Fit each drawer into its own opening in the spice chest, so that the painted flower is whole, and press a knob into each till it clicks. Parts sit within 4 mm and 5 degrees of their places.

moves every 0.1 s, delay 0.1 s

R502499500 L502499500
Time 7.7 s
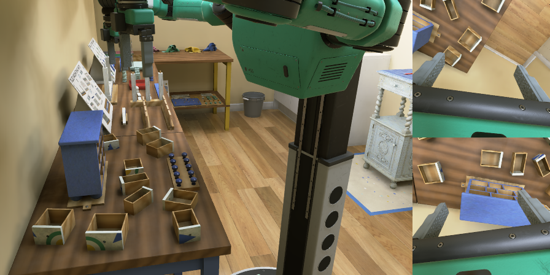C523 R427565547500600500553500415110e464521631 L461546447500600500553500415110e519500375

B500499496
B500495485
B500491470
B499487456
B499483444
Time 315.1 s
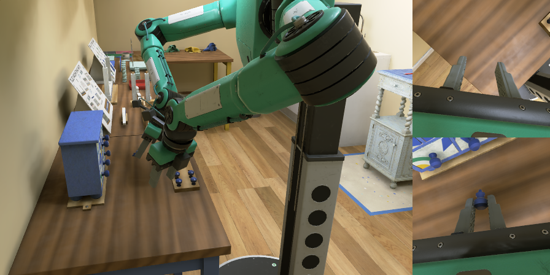C523 R441634523446584495498504600020e448545605 L471616446469590529569500573046e537523364

R482492493500492515500
R483492494500492514500
R484492495499492514500
R485493495499493513500
R485494495500495511500
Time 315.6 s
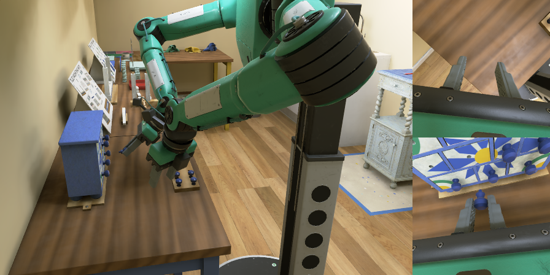C523 R431630519427567485482502598020e447544602 L471616446469590529569500573046e537523364

R485495495500496508500e501503500
R486496496500497505500e503508506
R489498498500498503500e503507505
R491499498
R492499498
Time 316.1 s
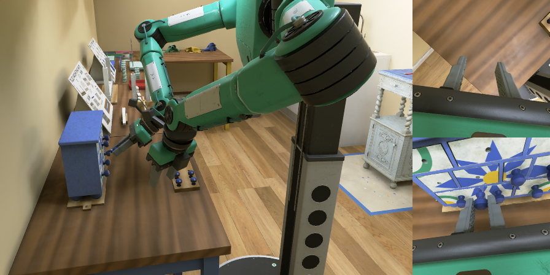C523 R424629517421559481476500597020e448546603 L471615446469590529569500573046e537523364

R494500499
R496499500499500501500
R498498501
R499499501500500500500
hold
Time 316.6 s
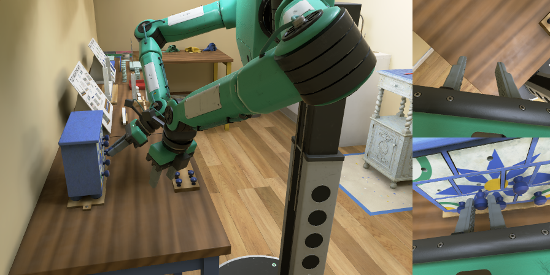C523 R421629516421558481476500597020e448546602 L471616446469590529569500573046e537523364

R501499501
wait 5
R500499500
R499499500
R498498500
R498498500
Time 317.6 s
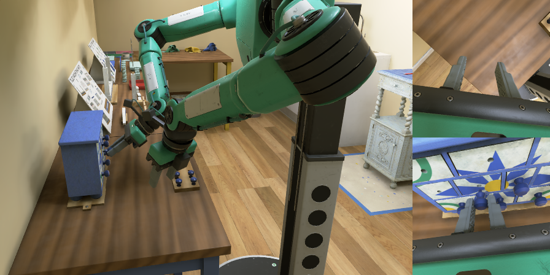C523 R420629516421558481476500597020e447546602 L471616446469590529569500573046e537523364

R498499500
R498499500
R498499500
R498499500
R498499500
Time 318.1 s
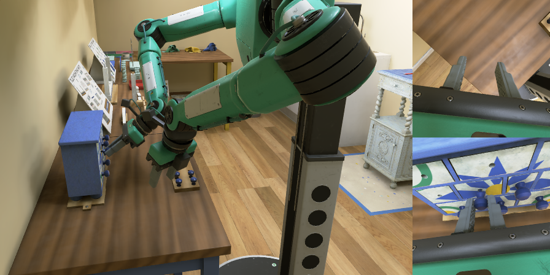C523 R418629515421558481476500597020e447545602 L471616446469590529569500573046e537523364

R498499500
R498499501
R499499501
R499499501
R499499501
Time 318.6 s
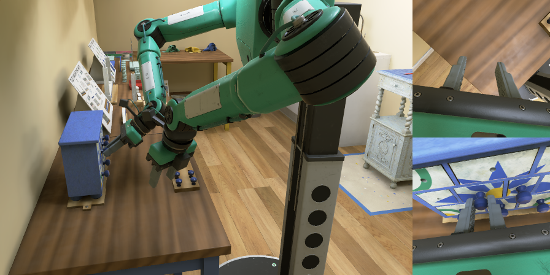C523 R417629515421558481476500597020e447545602 L471616446469590529569500573046e537523364

R499499501
R498499501
R497499500
R497499500
R496499500
hold
R495498501
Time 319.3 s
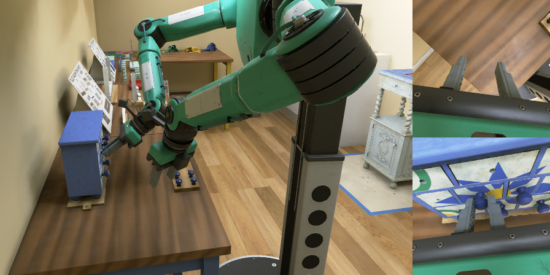C523 R416629515421559481476500597020e447545602 L472616446469590529569500573046e537523364

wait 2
R496498500
R497498500
R498498501
R500498501
R501498502
R503499502
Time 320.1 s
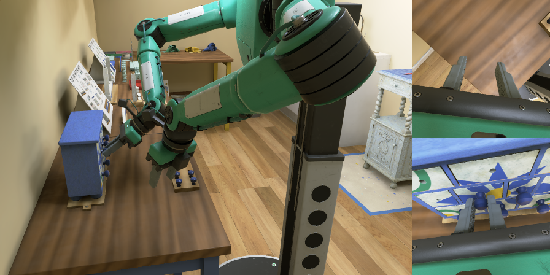C523 R416629515421559481476500597020e447545602 L471616446469590529569500573046e537523364

R504499502
R504499502
hold
R502499501
hold
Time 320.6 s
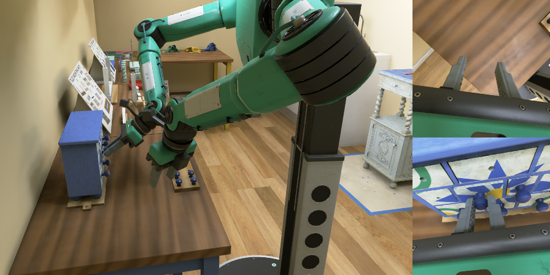C523 R417629515421558481476500597020e447545602 L471616446469590529569500573046e537523364

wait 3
R500499500
hold
R499498500
R499499500
R499499500
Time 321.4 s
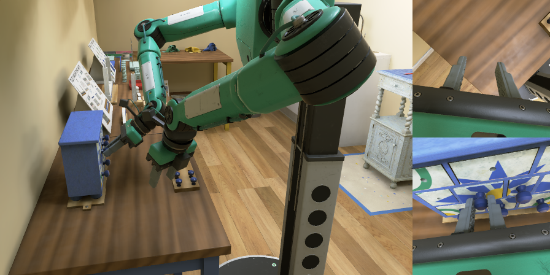C523 R417629515421558481476500597020e447545602 L471616446469590529569500573046e537523364

R499499501
hold
hold
R500499501500499500516
hold
hold
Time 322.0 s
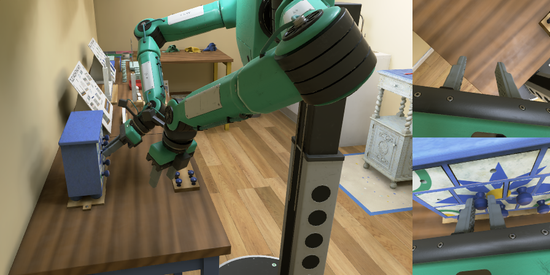C523 R416629515421559481476500597020e447545602 L472616446469590529569500573046e537523364

hold
hold
hold
R501499501
hold
hold
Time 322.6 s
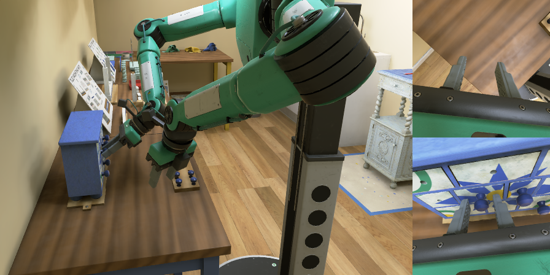C523 R416629515421558480476500597036e447545602 L471616446469590529569500573046e537523364

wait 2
R503499502
R505498502
R508498503499501500500
R510498503
R513499503500501498500
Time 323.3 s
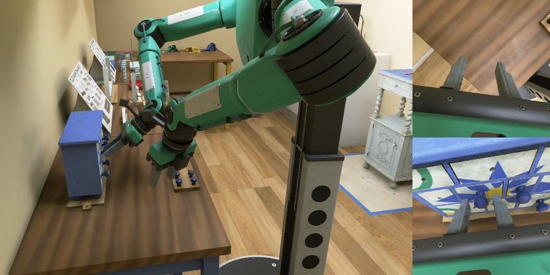C523 R418628515421558480476500597036e447545602 L471616446469590529569500573046e537523364

R515500504500503496500
R516501505500504494500e499499499
R517503505500505492500
R517504505500506489500
R518506505500507487500
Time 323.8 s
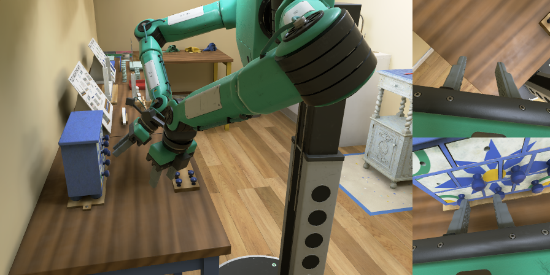C523 R426629517426565485482502598036e447546603 L472616446469590529569500573046e537523364

R517508505500507486500
R517508505500508485500
R517508505500508485500
R517507504500508485500
R517507504500508485500
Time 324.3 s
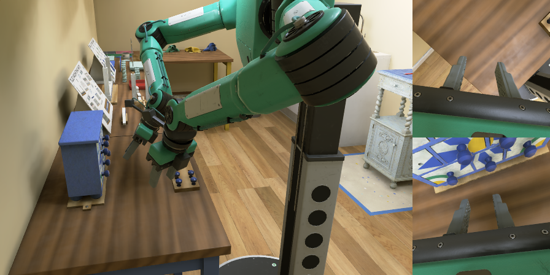C523 R435634519444583494497505600036e448547604 L471616446469590529569500573046e537523364

R518507504500508485500
R518506504500508485500
R517506504500508485500
R517506504500508485500
R517505504499508485500
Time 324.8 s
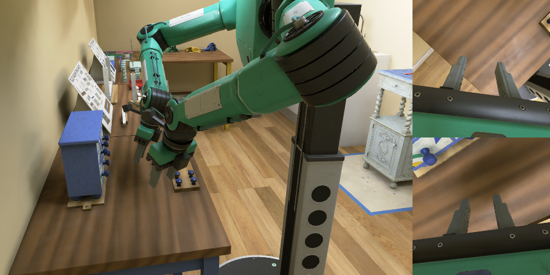C523 R444637520469595500514504599036e449550606 L471616446469590529569500573046e537523364

R518504504498508486500
R518503504496507486500
R518503504495507486500
R517502503495508486500
R517502503495508486500
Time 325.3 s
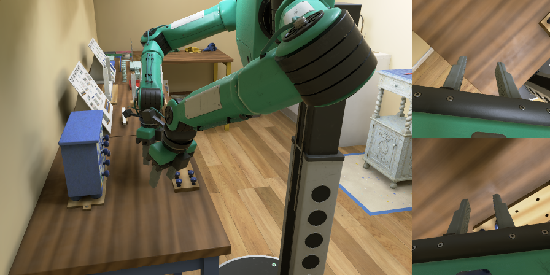C523 R452640522493600499527503596036e452554611 L471616446469590529569500573046e537523364

R516502502494508486500e507506514
R516501502493508487500
R516500503493508487500
R517500503493508486500
R516499502494508486500
